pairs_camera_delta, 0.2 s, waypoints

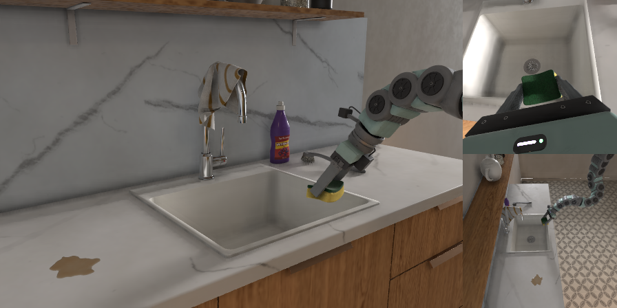R 234 80 1024, -43 71 55, 64 -19 75, 76. Base. Camera 569, -1 -97 -24

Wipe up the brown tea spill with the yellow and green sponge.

position x=-40 y=+10 z=-37 rotation rx=-0.3 ry=-5.0 rz=-0.8 grip=-1
